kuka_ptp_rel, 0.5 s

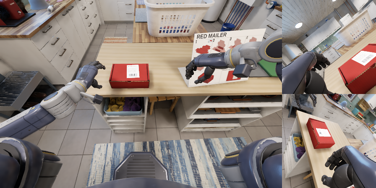R joints 75 83 -60 113 100 -78 -7, 419 -223 1101, 6 6 -100, 70 71 8, 22, tips 15 29 124, 21 65 125, 4 65 126, -12 65 122, -28 67 109. L joints 82 74 -100 134 7 -47 69, 478 197 1053, 61 -11 -79, -78 14 -62, 78, tips 15 0 124, 21 -93 125, 4 -94 125, -13 -94 122, -26 -91 108. Torso joints 573. Base. Head 0 54. Camera 105 0 1427, 58 0 -81, 0 -100 0

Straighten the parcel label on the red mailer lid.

END
